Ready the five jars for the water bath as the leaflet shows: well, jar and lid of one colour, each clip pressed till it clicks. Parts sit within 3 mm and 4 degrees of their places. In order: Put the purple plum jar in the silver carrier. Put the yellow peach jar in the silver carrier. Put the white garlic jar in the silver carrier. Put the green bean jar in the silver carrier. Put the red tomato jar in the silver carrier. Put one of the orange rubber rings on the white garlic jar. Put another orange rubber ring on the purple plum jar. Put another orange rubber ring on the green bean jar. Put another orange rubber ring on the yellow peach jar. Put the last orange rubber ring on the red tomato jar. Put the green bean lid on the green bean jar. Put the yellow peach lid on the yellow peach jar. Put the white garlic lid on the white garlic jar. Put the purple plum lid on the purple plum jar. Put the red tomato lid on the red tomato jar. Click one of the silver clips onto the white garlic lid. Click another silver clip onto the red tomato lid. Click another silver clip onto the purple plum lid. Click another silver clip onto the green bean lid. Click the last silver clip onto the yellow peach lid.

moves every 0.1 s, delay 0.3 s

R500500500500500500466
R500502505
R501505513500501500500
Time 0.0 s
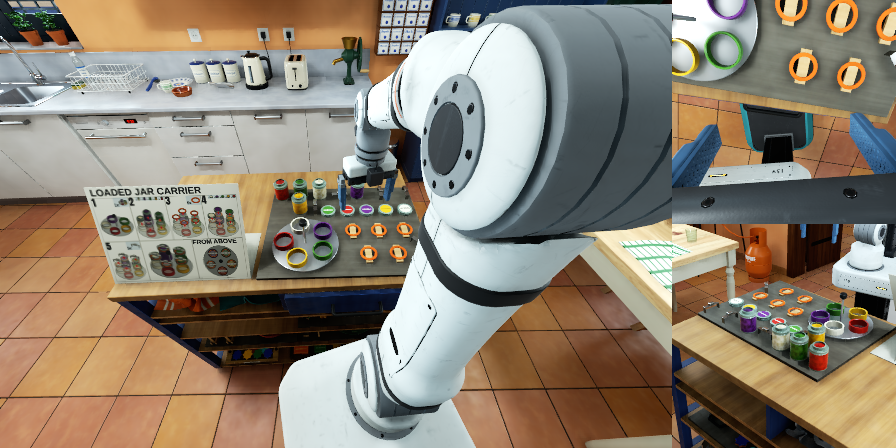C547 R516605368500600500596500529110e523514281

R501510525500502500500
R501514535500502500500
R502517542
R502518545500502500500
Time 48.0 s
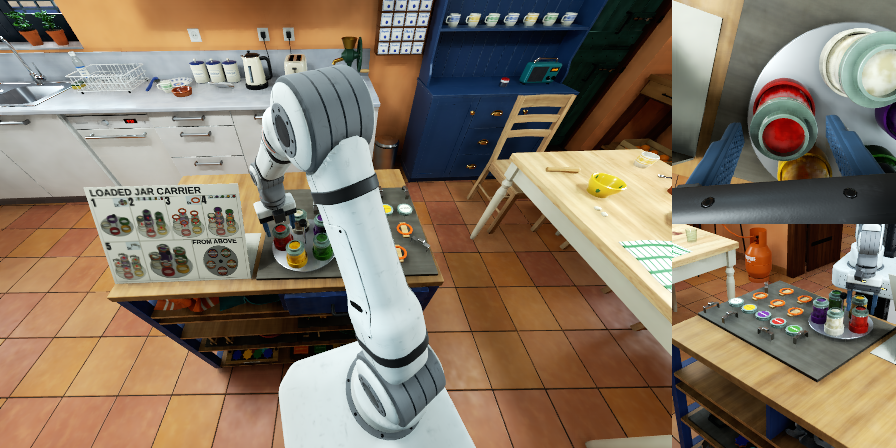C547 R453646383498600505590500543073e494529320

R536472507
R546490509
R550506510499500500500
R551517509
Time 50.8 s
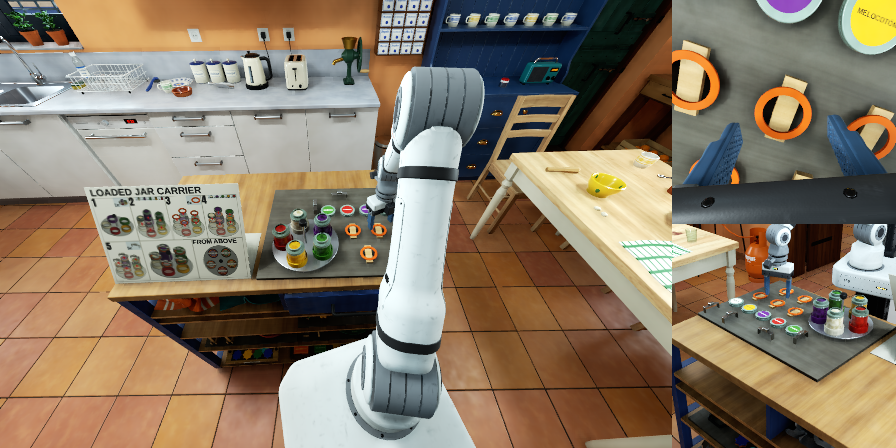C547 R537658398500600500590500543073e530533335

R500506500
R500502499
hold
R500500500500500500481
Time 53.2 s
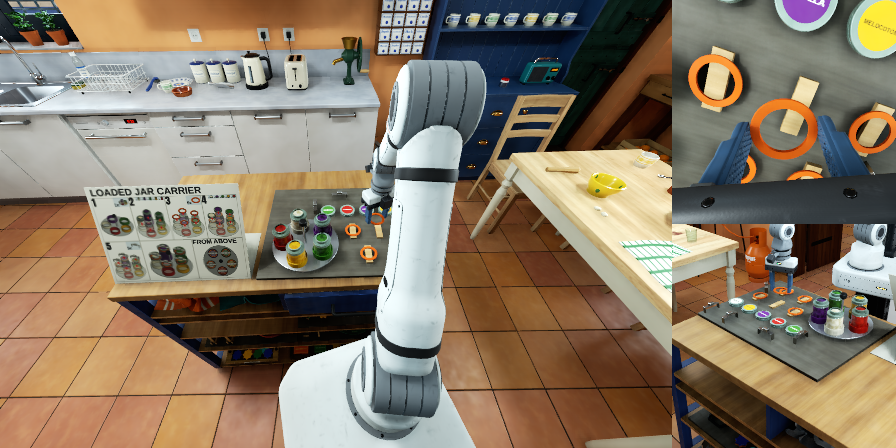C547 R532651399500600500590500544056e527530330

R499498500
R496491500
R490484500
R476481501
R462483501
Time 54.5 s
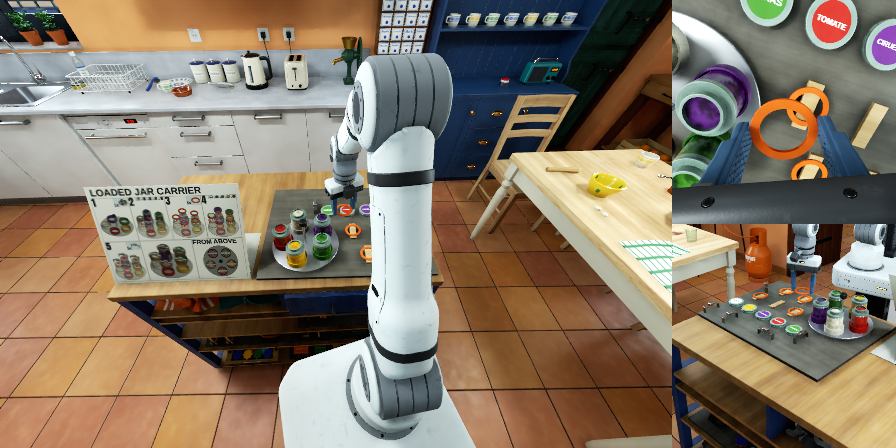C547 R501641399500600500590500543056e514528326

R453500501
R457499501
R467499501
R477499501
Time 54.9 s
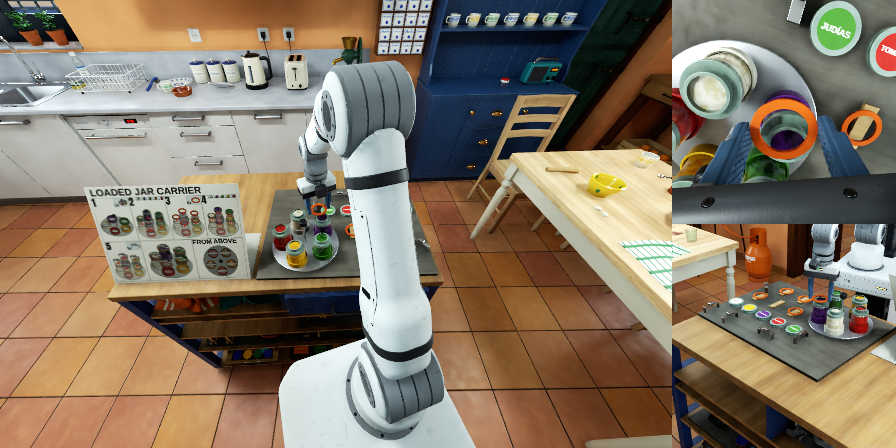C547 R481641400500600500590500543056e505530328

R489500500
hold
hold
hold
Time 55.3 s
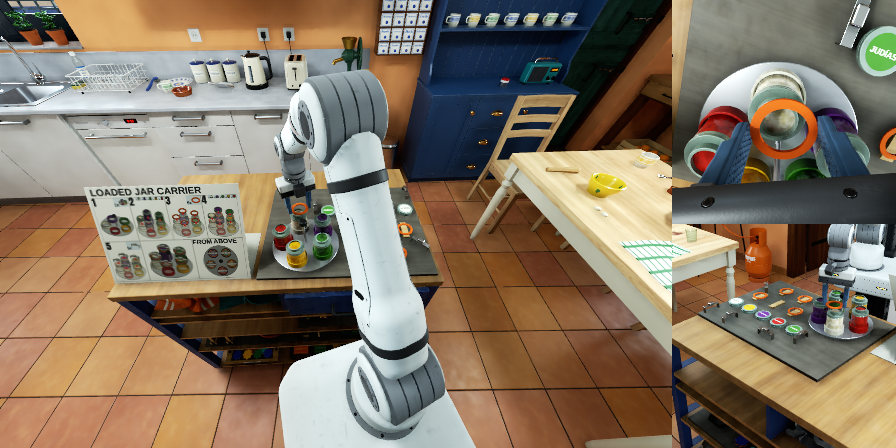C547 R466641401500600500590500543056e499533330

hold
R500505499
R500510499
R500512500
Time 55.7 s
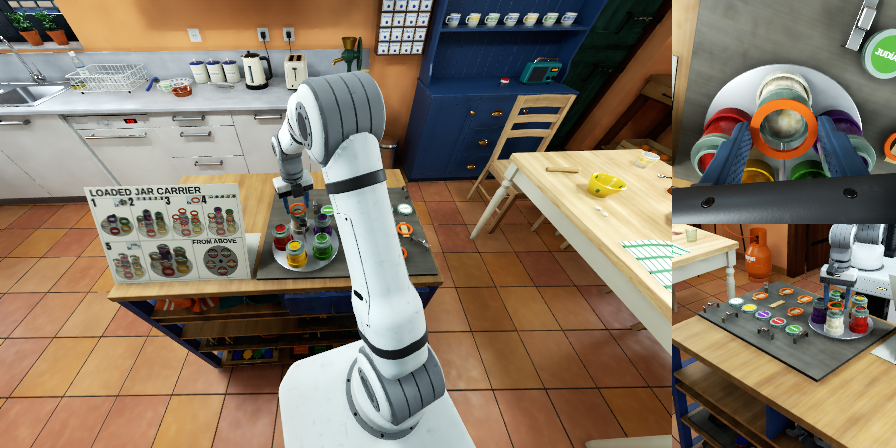C547 R465641401500600500590500544056e498533330

R500510500
R501508500
R500506500
R500503500
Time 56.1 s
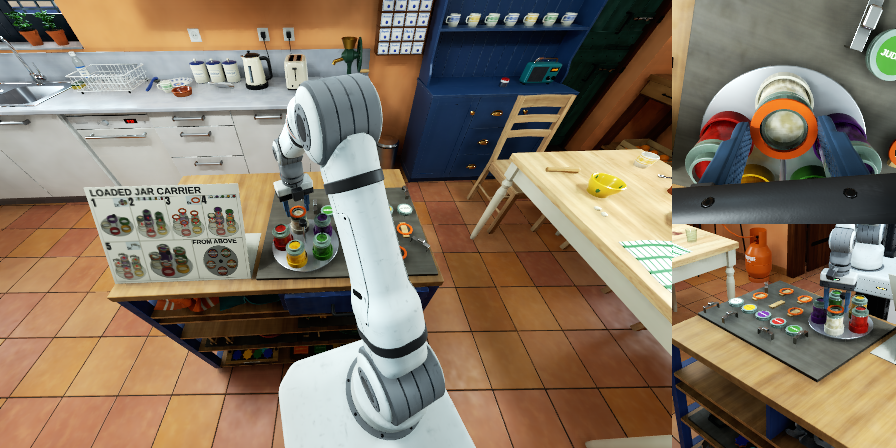C547 R465645401500600500590500544056e498534331

hold
hold
hold
R500500500500500500515
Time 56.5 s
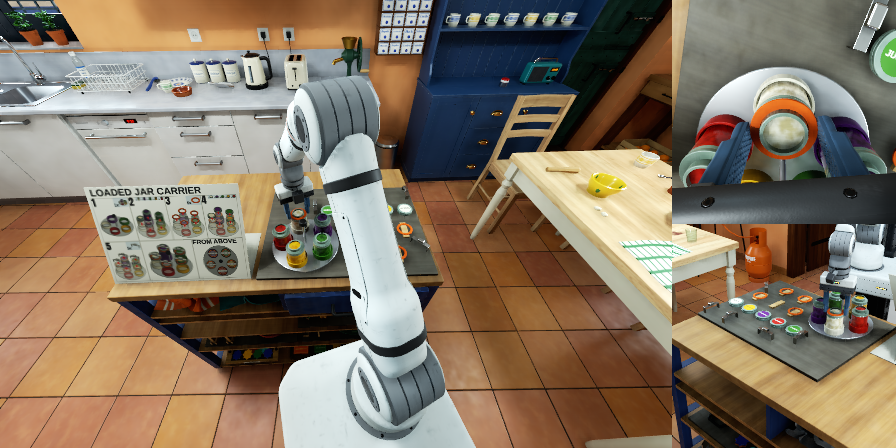C547 R465647401500600500590500544056e497535332

R500500500500500500510
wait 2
R500498500500501500500
R500491500500502500500
R503483500500503500506
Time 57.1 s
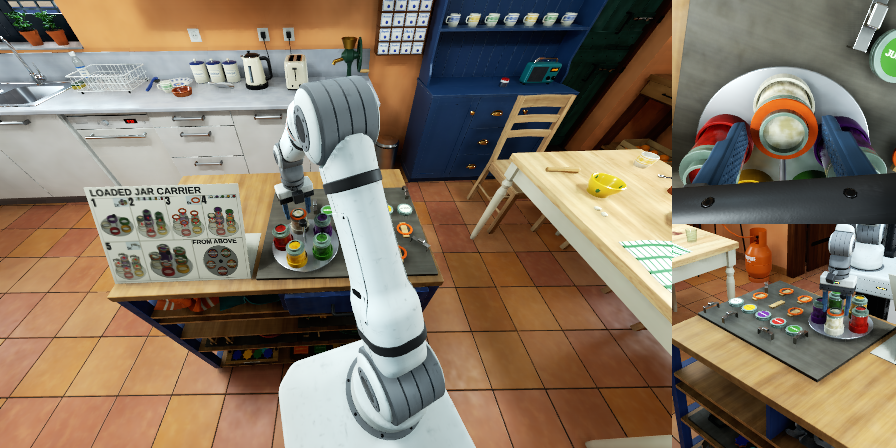C547 R465647401500600500590500544066e497535332

R516479499500503500500
R531480498500504500500
R541485498500504500500
R544491498500504500500
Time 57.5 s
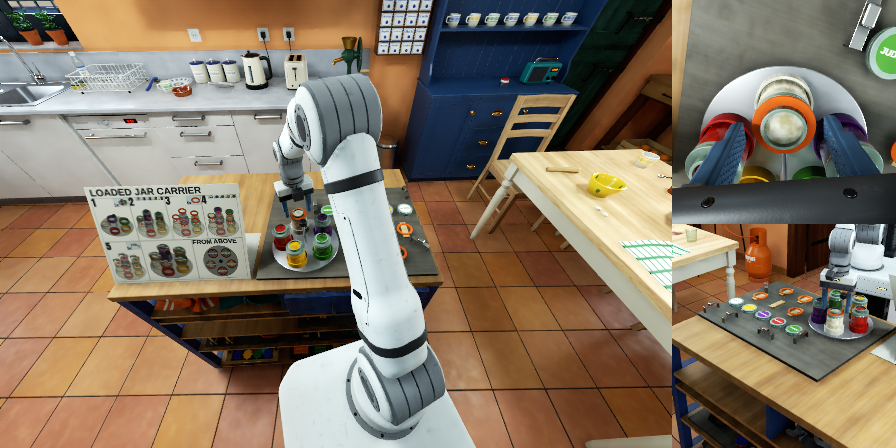C547 R466644401500600500591500541066e498534331

R544496498500503500500
R545499498500503499500
R545502498500504499500
R544505498500504499500
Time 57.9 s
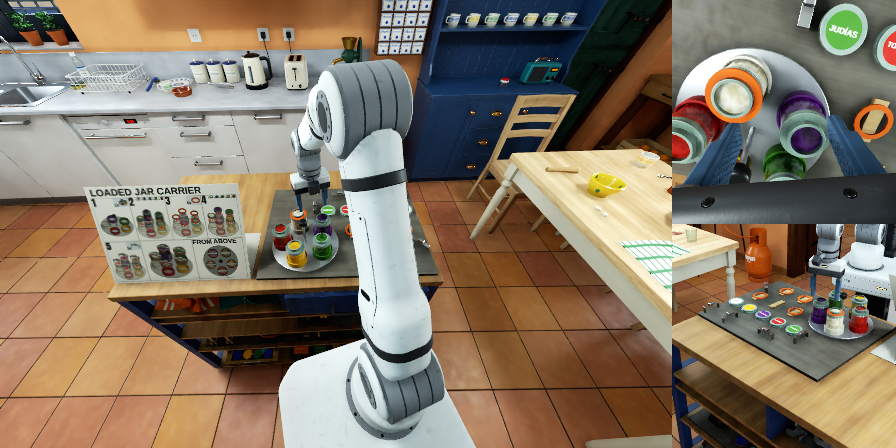C547 R481637400499600500593500536072e506529326

R541513498500504500500
R537520498500503500500
R530529499500503500500
R521534499500504499500
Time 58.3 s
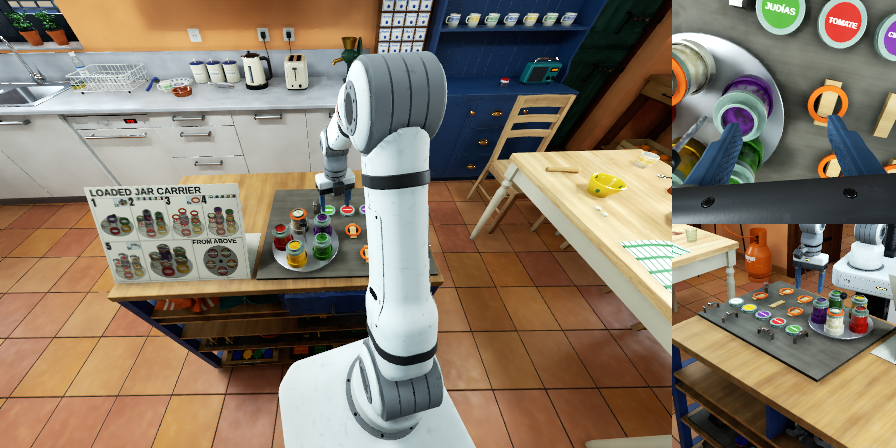C547 R499638399500600500595500531072e514527324

R511530499500504499500
R505522499500503500500
R502511500500502500500
hold
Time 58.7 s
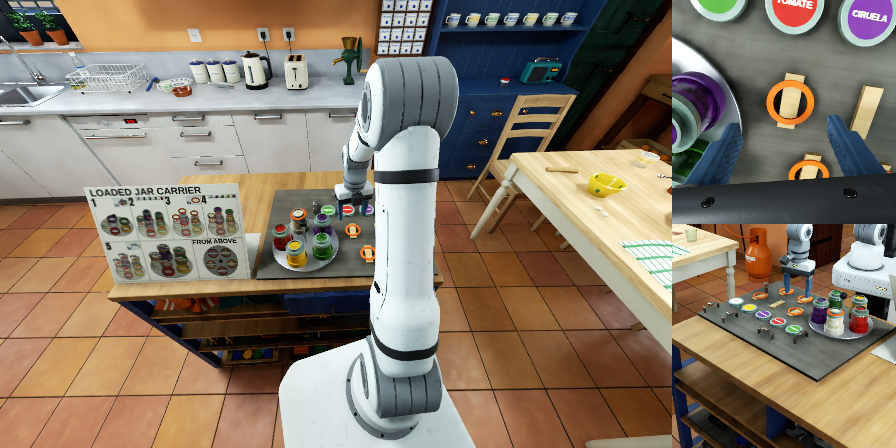C547 R512649399500600500596500526072e518529329

hold
hold
hold
hold
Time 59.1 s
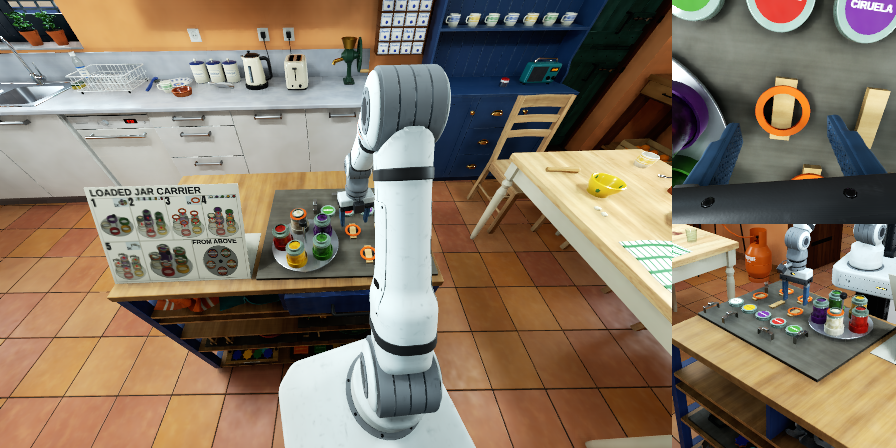C547 R513655398500600500597500523072e519532333

R499508499
R499516499
R500520500
R500519500
R500515499
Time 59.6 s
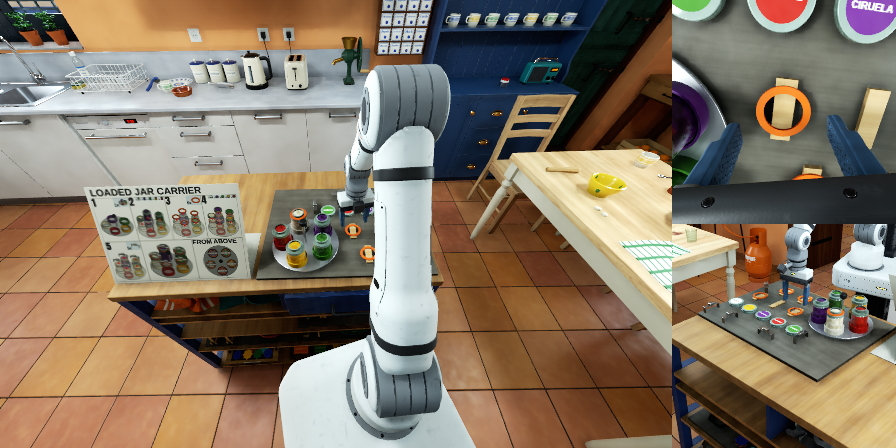C547 R513656399500600500597500523072e518532333

R500511499
R500506500
hold
hold
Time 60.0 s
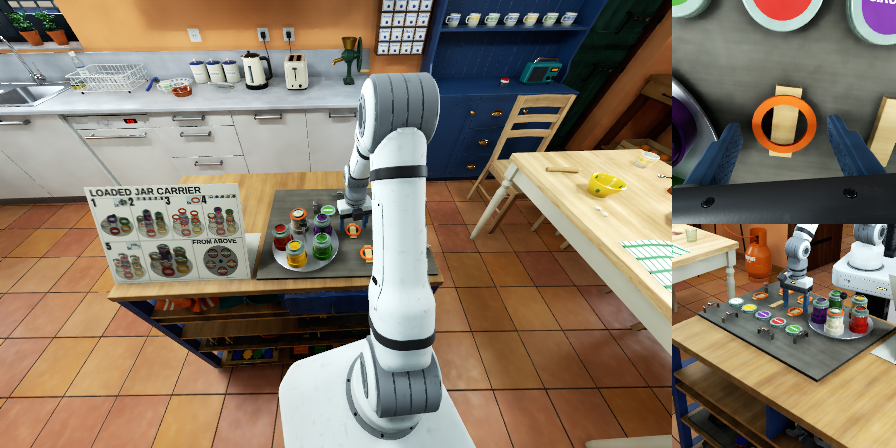C547 R513664398500600500597500523072e518535338

R500499500500500500481
R500500500
hold
hold
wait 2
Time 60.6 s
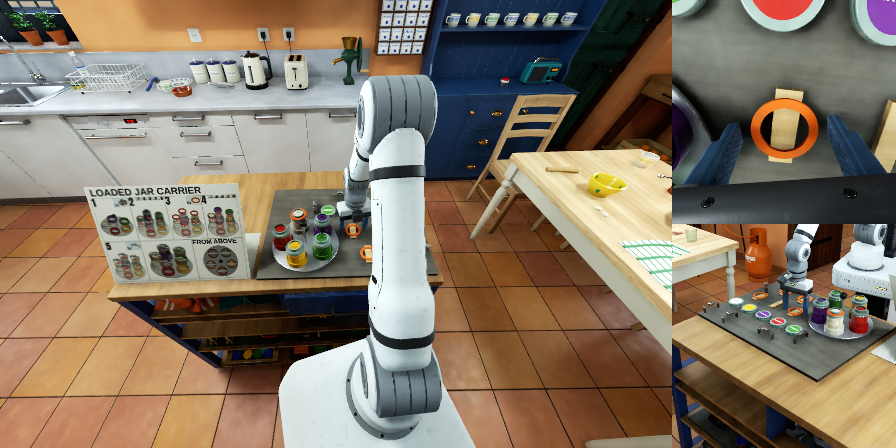C547 R513665398500600500597500523072e518536339

hold
hold
hold
hold
hold
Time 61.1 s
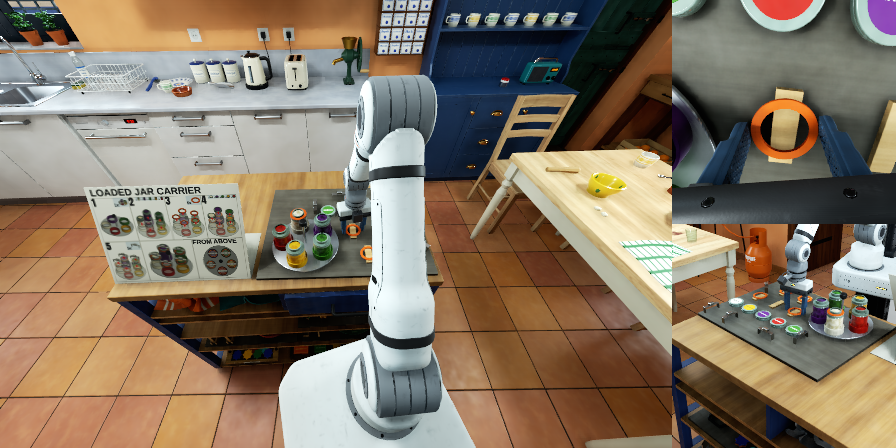C547 R513666398500600500597500523056e518536339

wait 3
R500499500
R500492500
R500483500
R499471500
R498464499
R495468499
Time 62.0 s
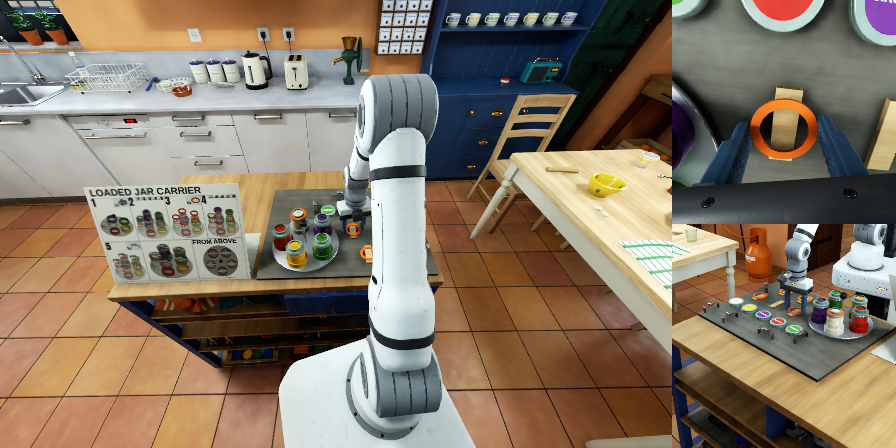C547 R513663398500600500597500523056e518536338

R493478499
R494489500
hold
hold
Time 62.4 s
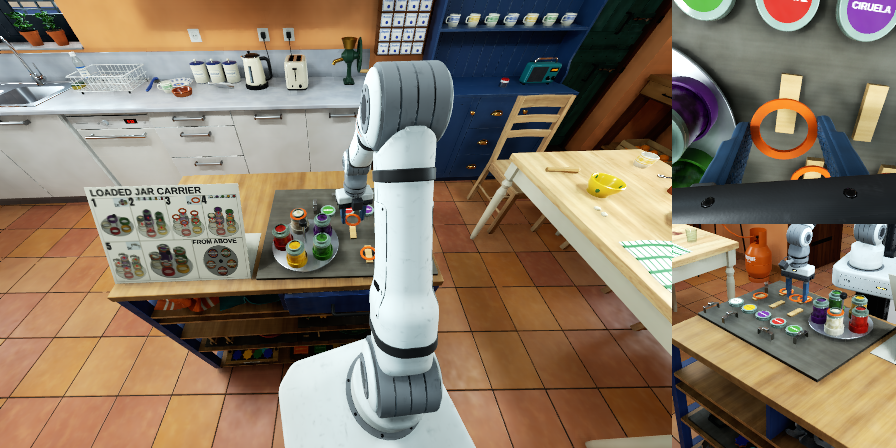C547 R512651398500600500597500523056e518530331

hold
R498491499
R494482499
R485479498
R477482497
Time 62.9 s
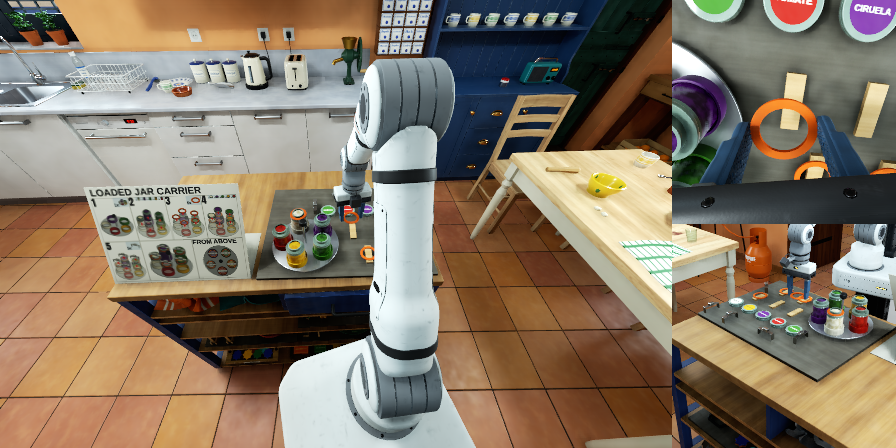C547 R511649398500600500597500523056e518529329

R471488497
R469494496
R467499495
R468502495
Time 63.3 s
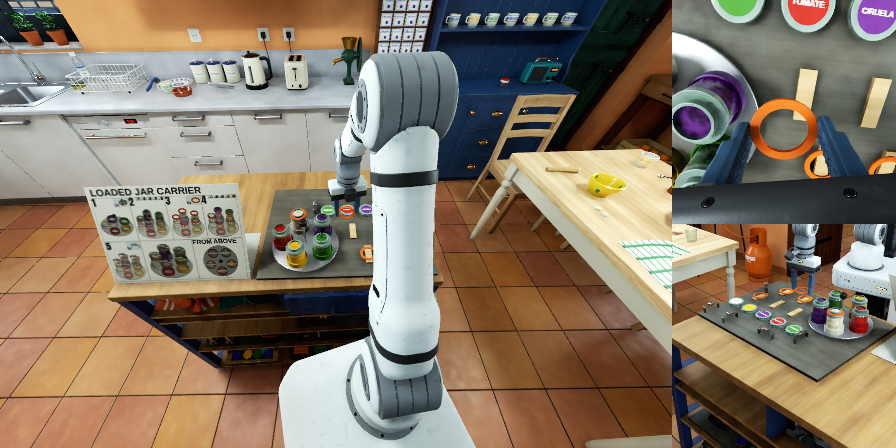C547 R505642397500600500597500523056e516527325

R473503496
R480502497
R489501499
hold
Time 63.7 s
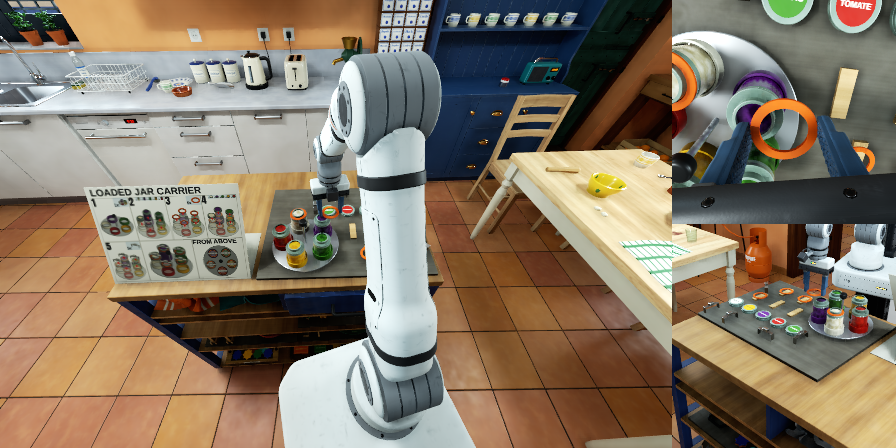C547 R492640396500600500597500523056e511527324

R500500500
hold
R500501500
R500505500
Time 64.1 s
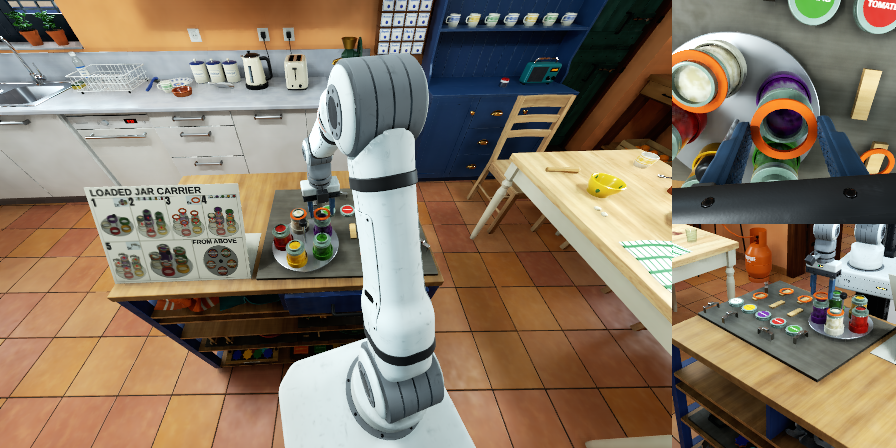C547 R486641395500600500597500523056e508527324

R501510500
R501511499
R500510499
R500508500
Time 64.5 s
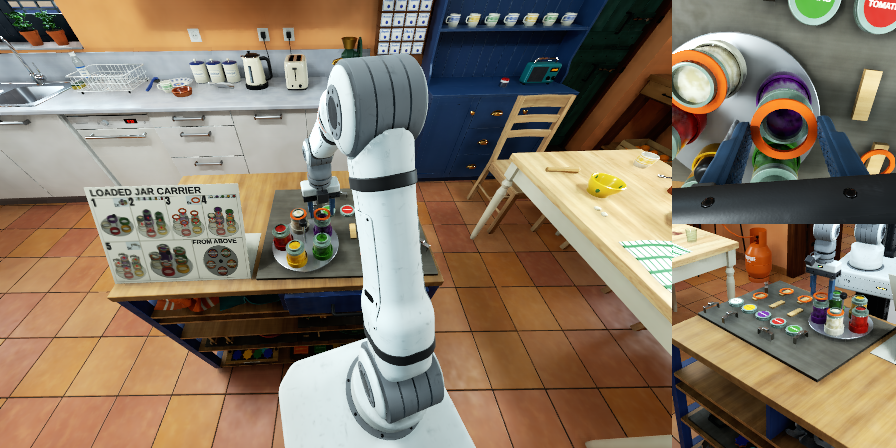C547 R486642395500600500597500523056e508528325

R500506500
R500503500
hold
hold
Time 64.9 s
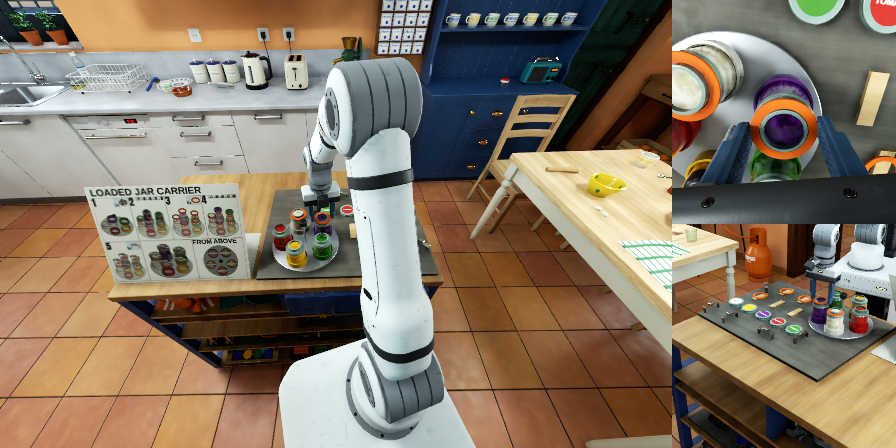C547 R486646395500600500597500523056e507529327

R500501500500500500511
hold
hold
hold
hold
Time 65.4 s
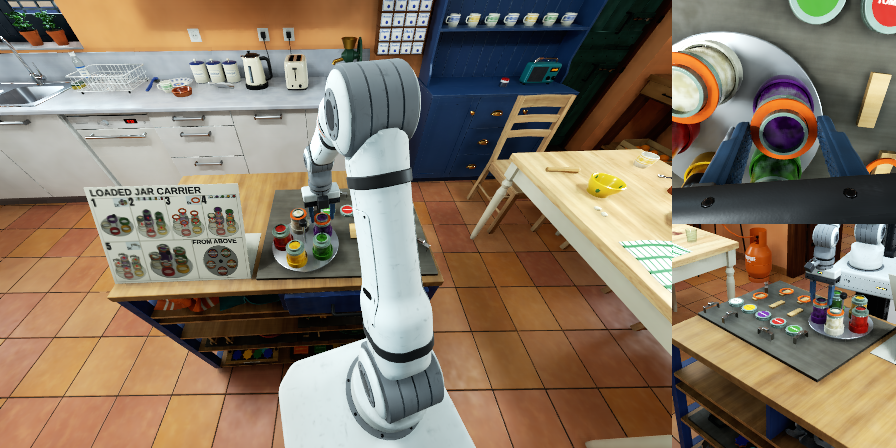C547 R486647395500600500597500523056e507529327

hold
R500496500
R501487500
R509481500500500500506
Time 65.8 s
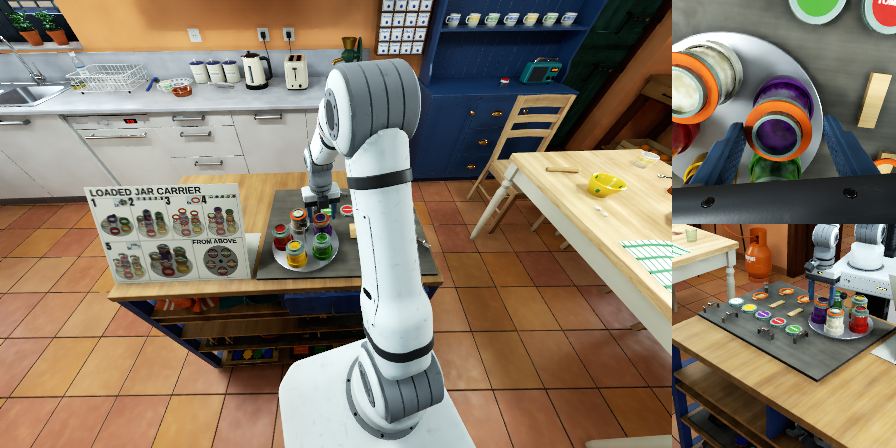C547 R486647395500600500597500523066e507529327

R523480501
R538487502
R547497503
R551506504
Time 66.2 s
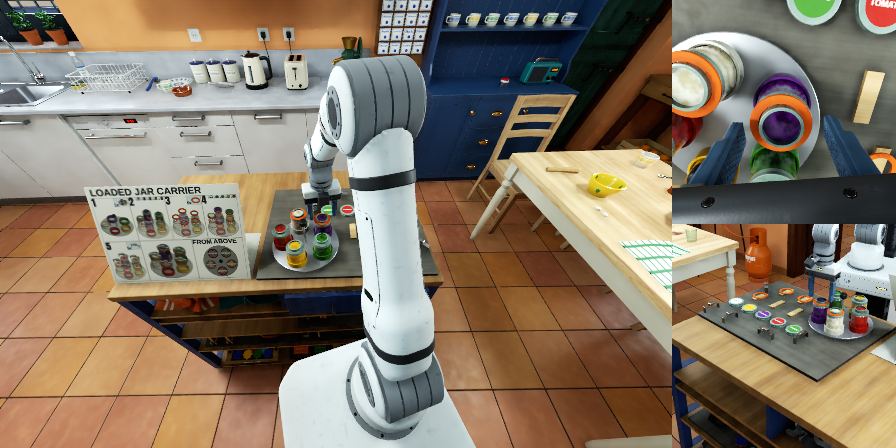C547 R488643395500600500597500523068e509528325

R552510504
R552513503
R552513503
R551514504
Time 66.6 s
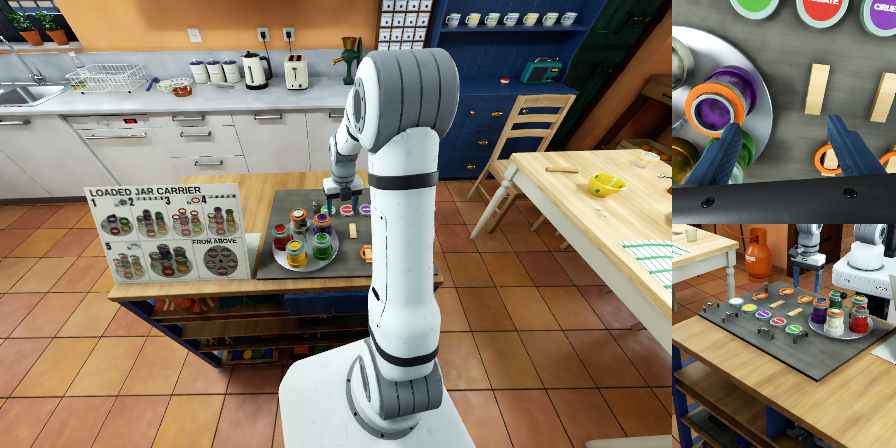C547 R505640396499600500597501523073e516526323

R551514504
R551514503
R551514503
R549513503
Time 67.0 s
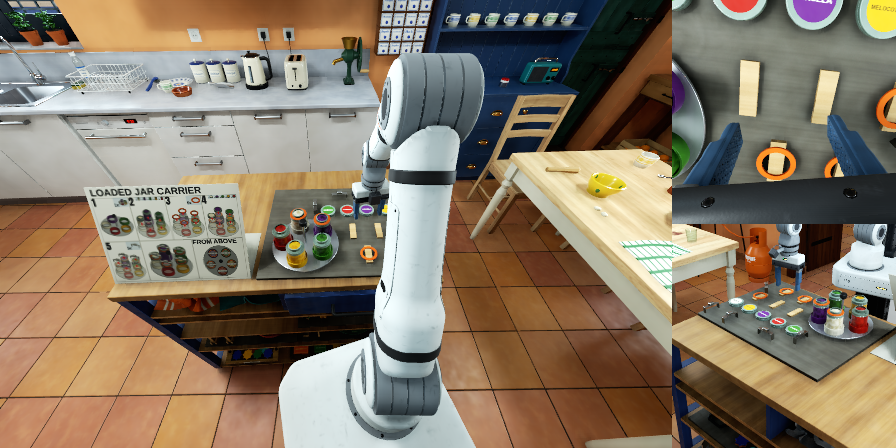C547 R527646398499600500597501523073e525528327

R545512503
R538510502
R528508501
R516504502
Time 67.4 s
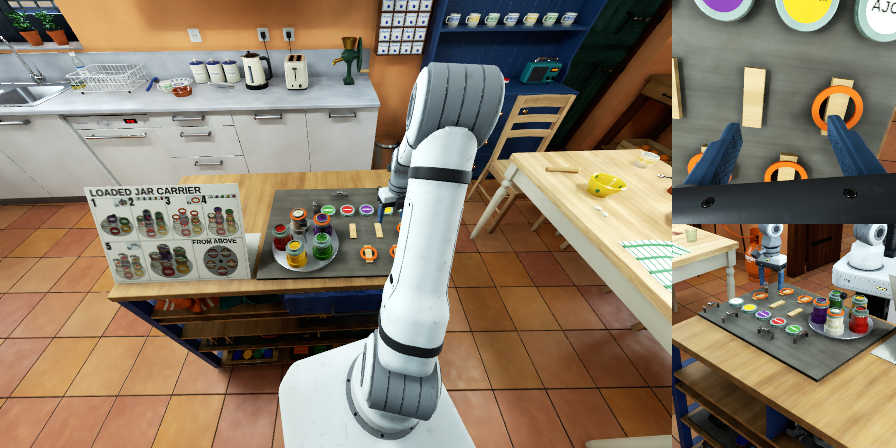C547 R548652399499600500597501523073e535531332

R506501501
R501500500
hold
hold
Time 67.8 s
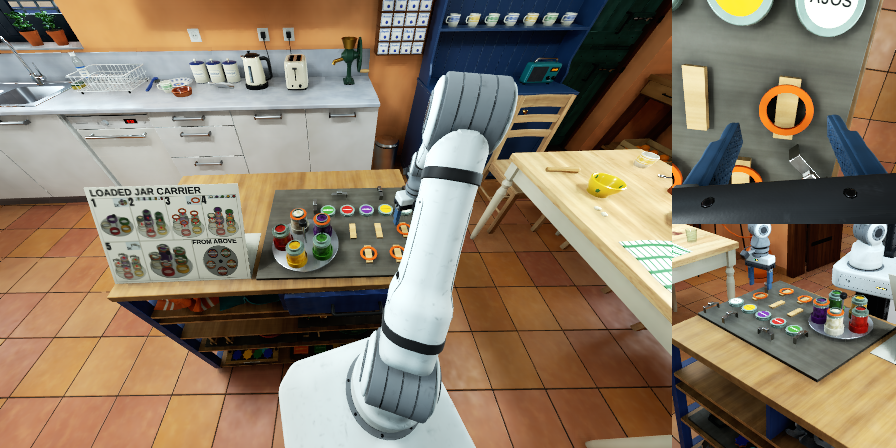C547 R560655400499600500597501523073e541534334

R500508500
R499515500
R499519500
R499518500
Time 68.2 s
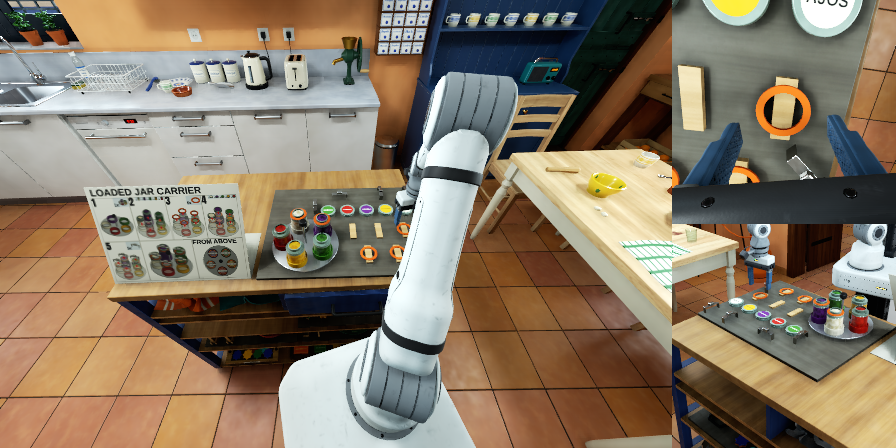C547 R561655400500600500597500523073e541534334

R500515499
R500511500
R500506500
hold
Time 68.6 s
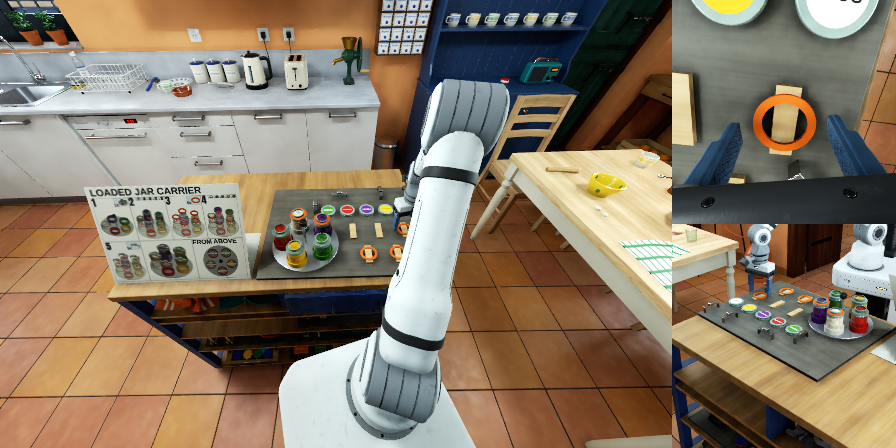C547 R560663400500600500597500523073e542538338

hold
R500500499500500500481
hold
hold
hold
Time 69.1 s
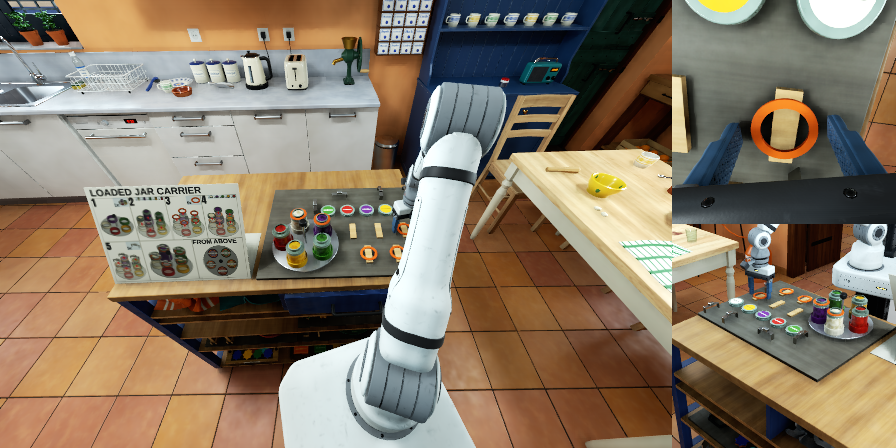C547 R560665400500600500597500523073e542539340

hold
hold
hold
hold
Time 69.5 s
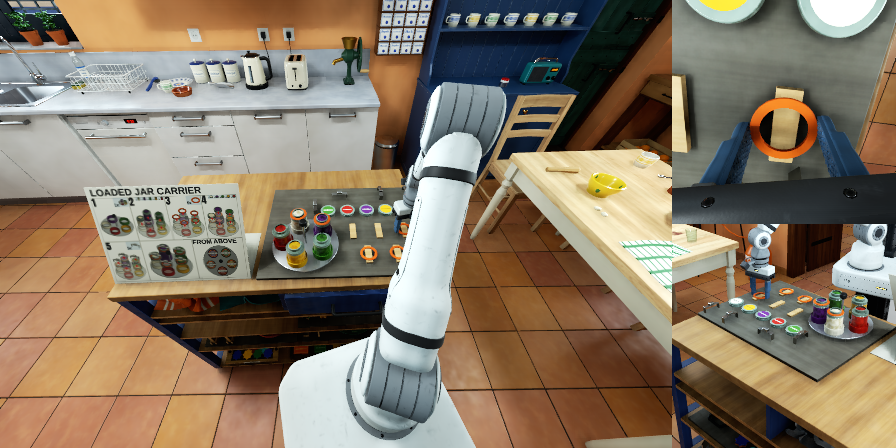C547 R560666400500600500597500523056e542539340

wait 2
R500496500
R500488500
R496479499
R489471496
R484473494
R482482493
R486492495
